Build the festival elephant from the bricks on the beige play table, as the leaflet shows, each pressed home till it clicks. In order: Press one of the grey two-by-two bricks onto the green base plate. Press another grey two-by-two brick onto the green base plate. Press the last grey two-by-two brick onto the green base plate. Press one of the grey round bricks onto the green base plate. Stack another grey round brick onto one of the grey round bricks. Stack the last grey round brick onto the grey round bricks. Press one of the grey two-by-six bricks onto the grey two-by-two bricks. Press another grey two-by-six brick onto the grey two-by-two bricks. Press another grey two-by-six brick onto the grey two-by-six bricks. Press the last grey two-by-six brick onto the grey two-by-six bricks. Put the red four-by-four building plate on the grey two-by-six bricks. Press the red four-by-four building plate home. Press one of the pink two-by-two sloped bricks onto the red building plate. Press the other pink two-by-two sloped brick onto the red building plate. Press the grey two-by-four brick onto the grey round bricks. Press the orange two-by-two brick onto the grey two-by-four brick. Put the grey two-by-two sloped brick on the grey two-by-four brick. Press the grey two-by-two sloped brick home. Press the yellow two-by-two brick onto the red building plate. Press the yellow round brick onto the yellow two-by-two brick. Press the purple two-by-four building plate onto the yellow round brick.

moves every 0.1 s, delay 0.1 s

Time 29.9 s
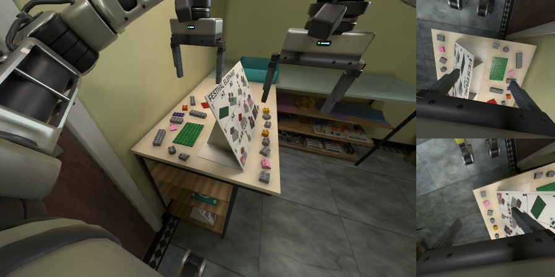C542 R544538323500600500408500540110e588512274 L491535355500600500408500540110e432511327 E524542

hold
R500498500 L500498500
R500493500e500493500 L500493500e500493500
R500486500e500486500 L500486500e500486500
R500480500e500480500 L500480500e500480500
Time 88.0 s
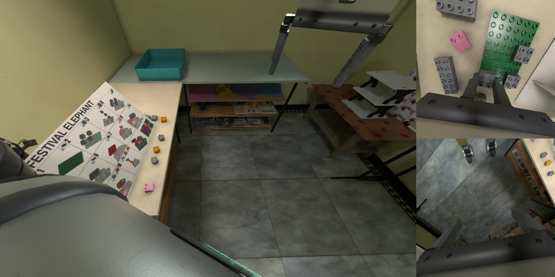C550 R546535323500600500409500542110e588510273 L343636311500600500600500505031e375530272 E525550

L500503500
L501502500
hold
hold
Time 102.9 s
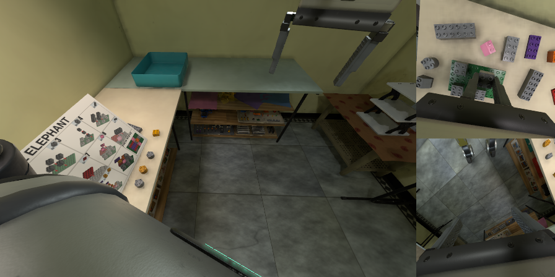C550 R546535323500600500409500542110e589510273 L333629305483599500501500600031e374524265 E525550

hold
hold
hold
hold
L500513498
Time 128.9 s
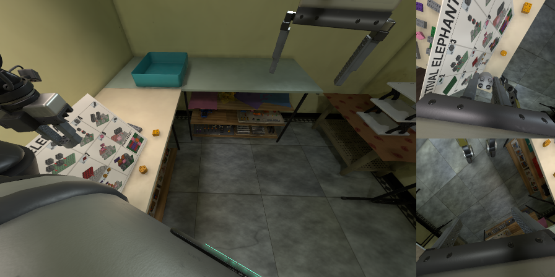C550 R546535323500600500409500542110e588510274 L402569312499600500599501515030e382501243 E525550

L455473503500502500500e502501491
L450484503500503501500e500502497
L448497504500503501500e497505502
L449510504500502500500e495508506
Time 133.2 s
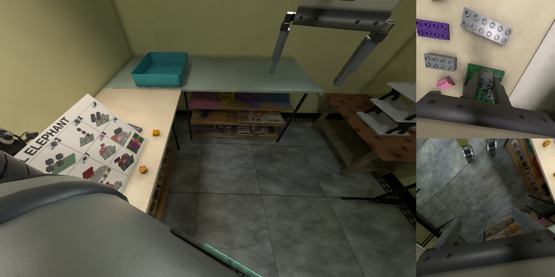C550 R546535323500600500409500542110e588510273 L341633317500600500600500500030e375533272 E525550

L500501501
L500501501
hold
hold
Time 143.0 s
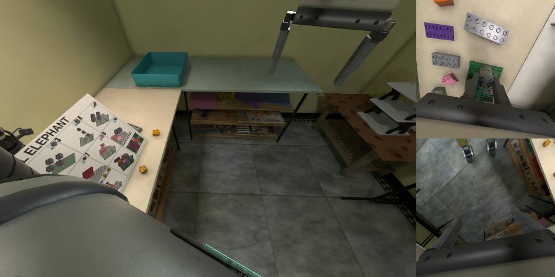C550 R546535323500600500409500542110e588510274 L341628317500600501600500499030e374530269 E525550

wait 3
L499506500
L499510500
L498509500
L498507500499501500500
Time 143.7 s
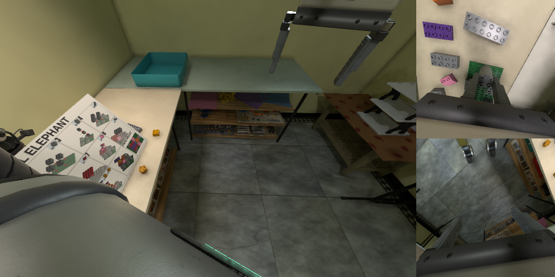C550 R546535323500600500409500542110e588510274 L340629317500600501600500499030e374531271 E525550

hold
hold
hold
L499504500
L499501501500500501514
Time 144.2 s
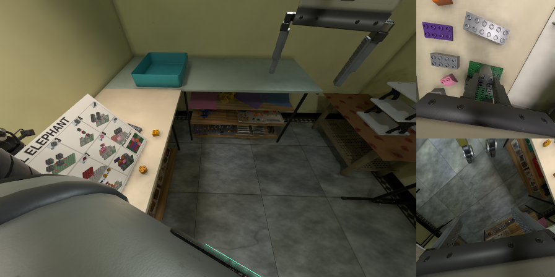C550 R546535323500600500409500542110e588510274 L340629317500600501600500499030e374531271 E525550

L499500501500500500510
hold
hold
L501498500
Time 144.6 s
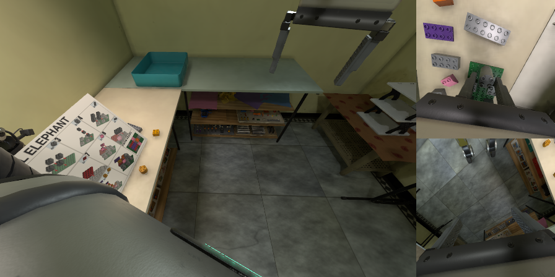C550 R546535323500600500409500542110e588510273 L340629317500600501600500499040e374531270 E525550

L501488499
L500474498
L499459498e499484478
L498449500e500483477
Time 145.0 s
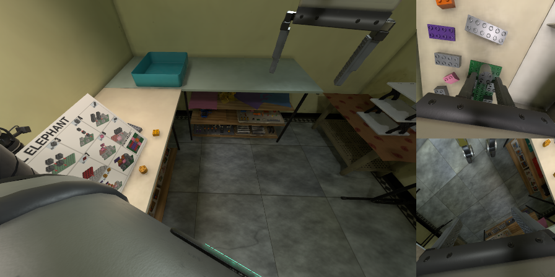C550 R546535323500600500409500542110e588510273 L340621317500600501600500499040e374526265 E525550

L499446501e501481481
L502445501e502481483
L503444500e503481484
L502444498e503483487
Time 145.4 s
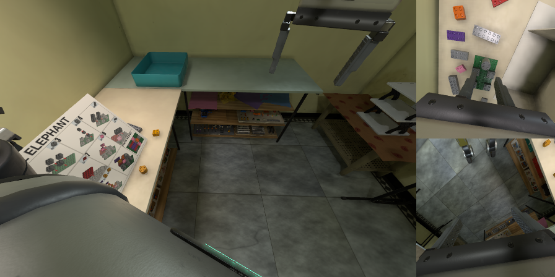C550 R546535323500600500409500542110e588510273 L341598317500600501600500499040e375518257 E525550

L501444499e504484490
L501445501e504485494
L500448501e503486499
L500452501e503487501
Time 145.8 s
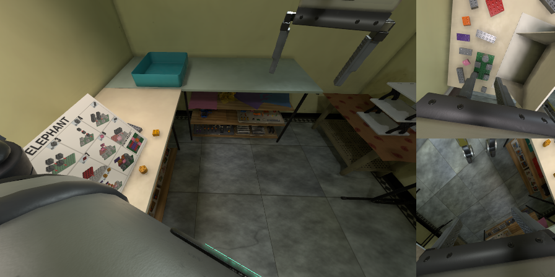C550 R546535323500600500409500542110e588510273 L341574317500600501600500499040e376511254 E525550

L499462500
L499474500
L499487500
hold
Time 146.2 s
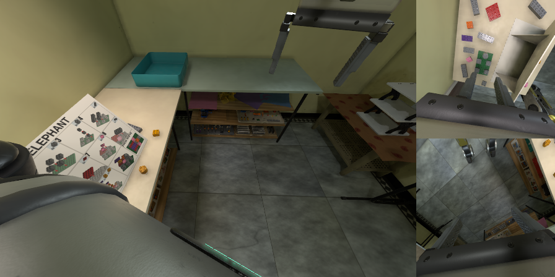C550 R546535323500600500409500542110e588510273 L341560317500600501600500499040e377508255 E525550

L500500500
hold
hold
B505500496
B516500490
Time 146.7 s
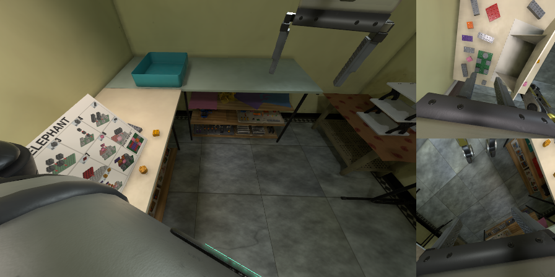C550 R546535323500600500409500542110e589510274 L341560317500600501600500499040e377508255 E525550

B529500482
B541499475
L501500503 B550498469
B557498465
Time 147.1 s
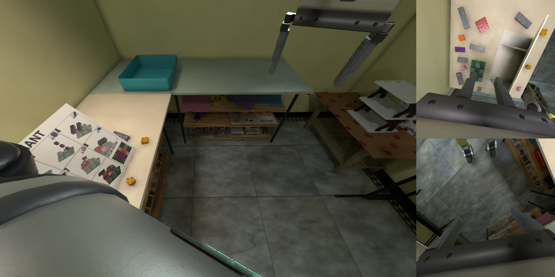C550 R546535323500600500409500542110e589510274 L341560317500600501600500499040e377508255 E525550

B562498462
L501500501 B566498459
R501500500 B567497458
B566497459
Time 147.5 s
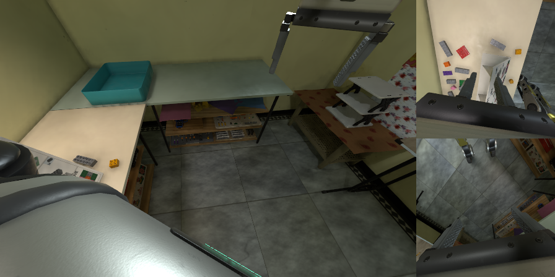C550 R546535323500600500409500542110e589510273 L341560318500600500600500499040e377508255 E525550

R501500499 B562498461
B557498465
B549499469
B540499475
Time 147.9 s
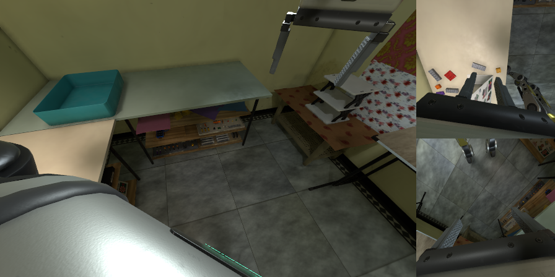C550 R546535323500600500409500542110e589510273 L341560317500600500600500499040e377508255 E525550

B529499482
R498499499 L498500497 B517500489
hold
hold
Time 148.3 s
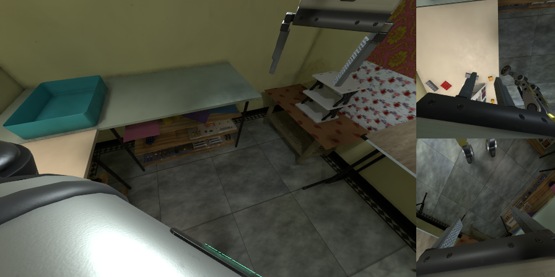C550 R546535323500600500409500542110e588510273 L340560317500600500600500499040e377508255 E525550

L499500499500500500500
hold
hold
hold
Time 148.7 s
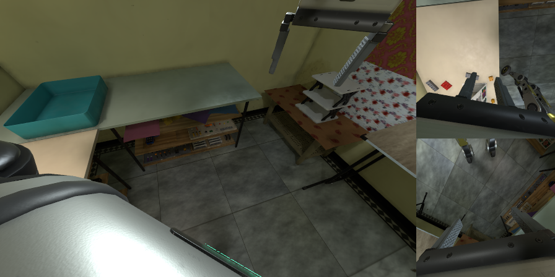C550 R546535323500600500409500542110e588510273 L340560317500600500600500499040e377508255 E525550

hold
hold
L498510493500500500540
L496521484500500500540
L492533476500501500540
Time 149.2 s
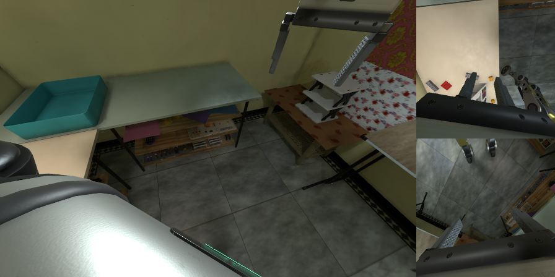C550 R546535323500600500409500542110e588510273 L340562315500600500600500499061e377509252 E525550

L490542473500501500534
L489545471500501500500
L490544471500501500500
L490544471500502500500e500518484
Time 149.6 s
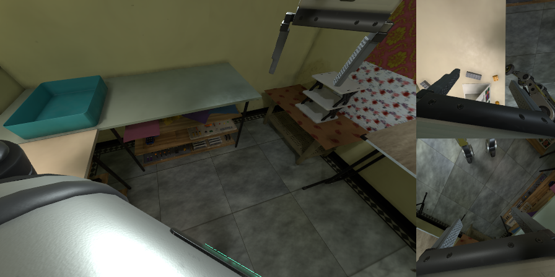C550 R546535323500600500409500542110e588510273 L336580304500600500600500497110e377514245 E525550

L490545471e500521485
L490546469500501500500
L489546467500501500500
L490544466500502500500
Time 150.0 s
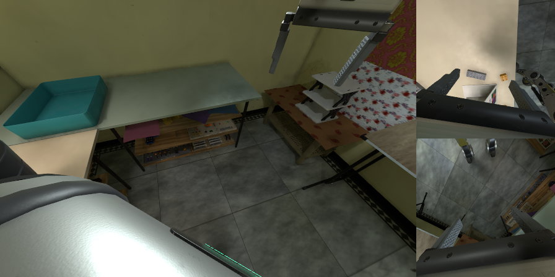C550 R546535323500600500409500542110e588510273 L332599291500600500600500495110e377523239 E525550

L492543467
L493543471500501501500
L492541475e501527496
L492535481
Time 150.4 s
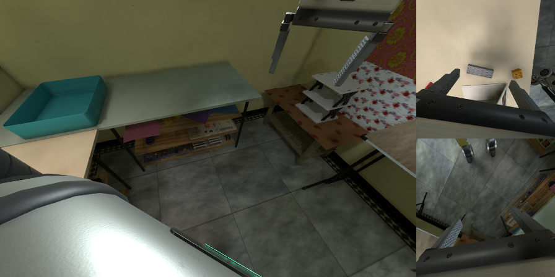C550 R546535323500600500409500542110e588510274 L328618278500600500600500493110e378532236 E525550

L492528486
L495519493
L499513498
hold
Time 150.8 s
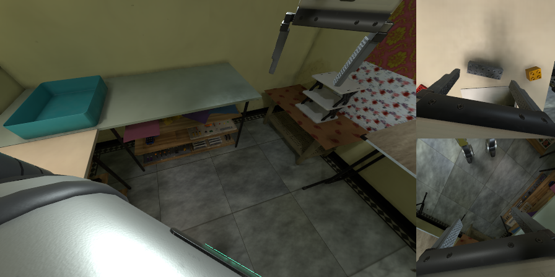C550 R546535323500600500409500542110e588510273 L326629273500600500600500493110e378539238 E525550

hold
hold
L499500500
hold
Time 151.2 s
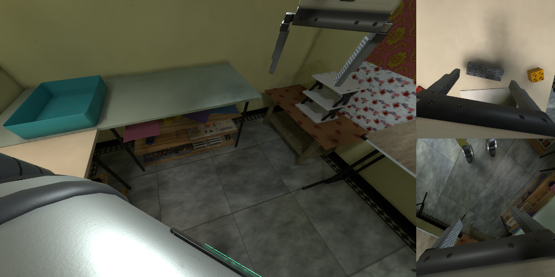C550 R546535323500600500409500542110e588510273 L326630273500600500600500493110e378539238 E525550

hold
hold
L499509500
L498519499500501500500
L499522499
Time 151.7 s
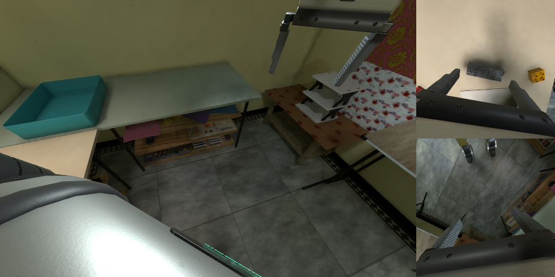C550 R546535323500600500409500542110e588510274 L325633273500600500600500493110e378542239 E525550

L500519500
L501513500500500500500
L501508500
hold
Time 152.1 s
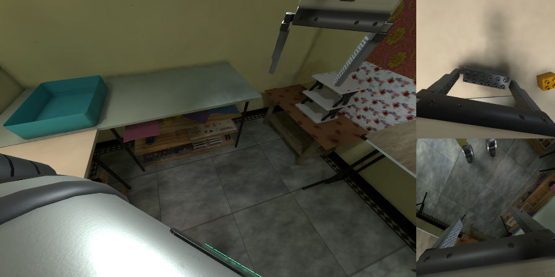C550 R546535323500600500409500542110e588510273 L325640272500600500600500492110e378547241 E525550

L500501500
hold
L500500500500500500460
L500500500500500500460
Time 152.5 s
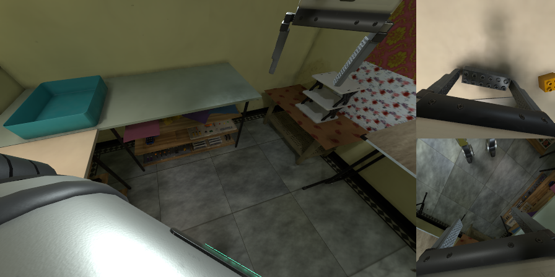C550 R546535323500600500409500542110e588510274 L325640272500600500600500492102e378547242 E525550

L500500500500500500460
L500500500500500500490
L500500500500500500490
L500500500500500500490
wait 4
L500488500
L501476502
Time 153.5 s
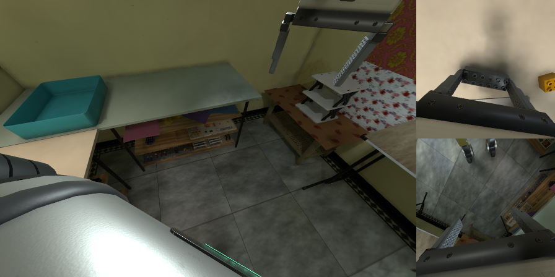C550 R546535323500600500409500542110e589510273 L325639272500600500600500492095e378546241 E525550

L505469508
L511467515e499476491
L516468524500502500500
L519469530500503499500
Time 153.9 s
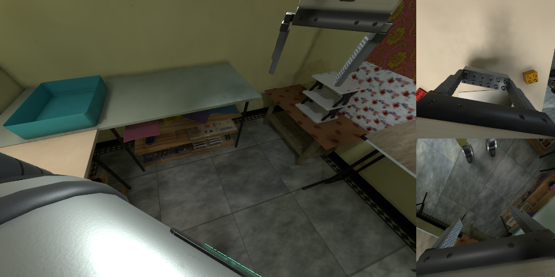C550 R546535323500600500409500542110e588510274 L329625278499600500600501491095e378535237 E525550

L521470534500504499500
L522469535500504500500
L522468535500505500500e498483508
L522468534500505499500
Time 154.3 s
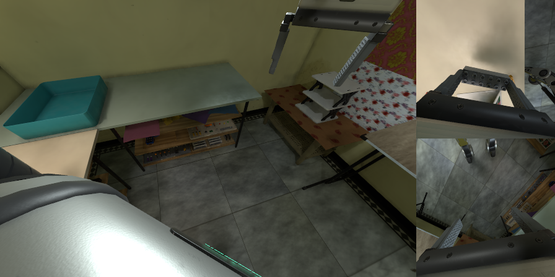C550 R546535323500600500409500542110e588510274 L338611293500600500599500485095e377525240 E525550

L523468534500504499500
L525469534500504500500
L525469535500505500500e498490514
L523469535500505500500e498493515
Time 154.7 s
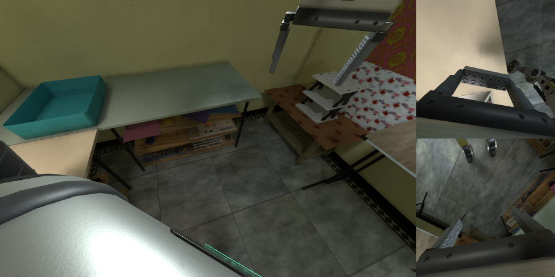C550 R546535323500600500409500542110e588510274 L349598308500600500598500479095e376519245 E525550

L522470536500505500500e497495520
L523470537500505499500e498496520
L525469537500505499500e498497523
L526468536500504500500e498500525
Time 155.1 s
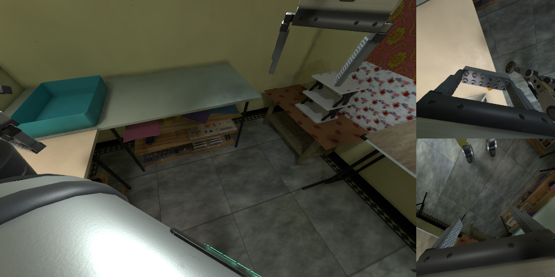C550 R546535323500600500409500542110e588510273 L359584323500600500596500472095e375518254 E525550

L525468536500505500500
L524469535500505500500
L523470535500505500500
L523470534500504500500
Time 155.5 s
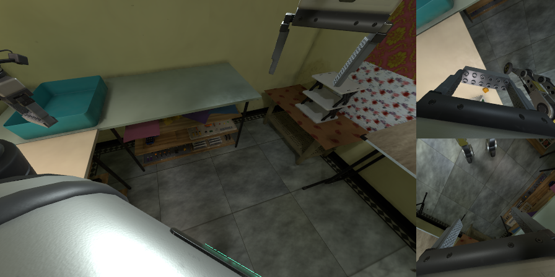C550 R546535323500600500409500542110e588510273 L369571338500600500594500465095e375518267 E525550

L523472531500503500500
L522475528500502500500
L518480523
L512486517500501500500
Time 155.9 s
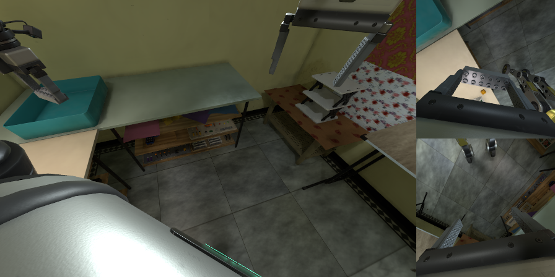C550 R546535323500600500409500542110e588510273 L378560350500600500592500462095e377521280 E525550

L505492509
hold
hold
L500500500
hold
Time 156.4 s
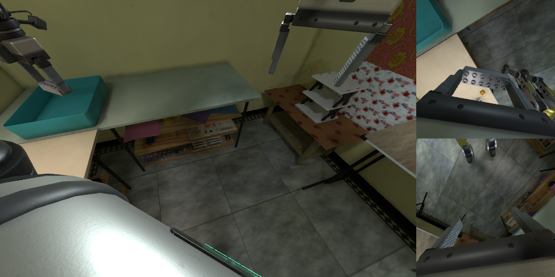C550 R546535323500600500409500542110e588510274 L379558353500600499592500461095e378522283 E525550

B493500503
B482500509
B470500517
B459499523
